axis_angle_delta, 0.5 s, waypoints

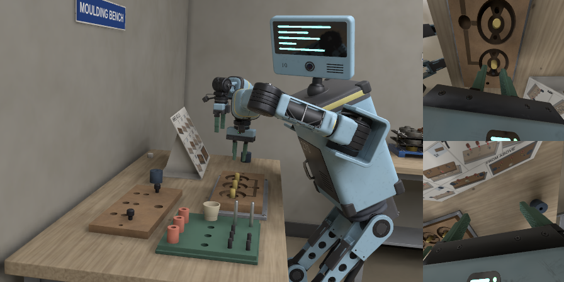R 421 -409 171, -1 1 -100, -37 -93 0, 110. L 388 -54 111, 1 0 -100, 91 -42 1, 28. Base. Camera 742 1669 519, -13 -97 -19, -99 12 6

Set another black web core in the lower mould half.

right position: 0.0 0.0 0.0
left position: 4.0 19.5 0.7; rotation: 0.58 0.81 0.11 0.3
